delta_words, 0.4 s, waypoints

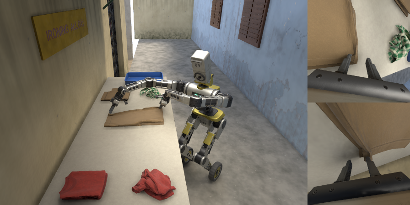R -382 887 1591, -51 81 -28, 19 -22 -96, 42. L 56 884 1692, -33 81 49, 14 -47 87, 43. Base. Camera 923, 0 45 89, 100 1 0

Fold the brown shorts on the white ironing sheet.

R right 8 up 38 away 11 tipaway 2 cw 1 tipright 2 L left 9 up 35 near 3 tipleft 1 B500500500
